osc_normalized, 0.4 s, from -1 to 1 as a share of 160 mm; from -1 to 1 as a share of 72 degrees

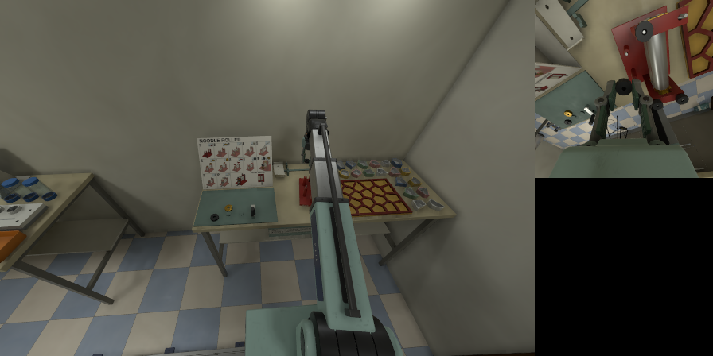R 752 -87 218, 0 1 -100, -46 -89 -1, 26. Base. Camera 37 165 791, 72 -5 -69, -6 -100 0

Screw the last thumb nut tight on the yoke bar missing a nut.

[0.122, -0.466, -0.011, 0.000, 0.000, 0.000, 0.72, 0.000, 0.000, 0.000]
